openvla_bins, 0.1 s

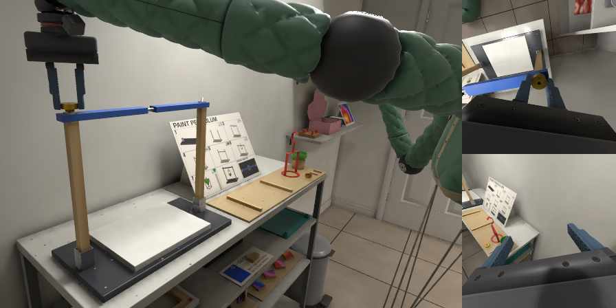R 543 -355 1509, -96 28 7, -13 -61 78, 110. L -308 -97 563, -5 96 29, -89 9 -46, 29. Base. Camera 465, 6 -96 -28

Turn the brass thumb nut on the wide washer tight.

128 128 128 128 128 128 255 128 128 128 126 166 139 37 128 128 128
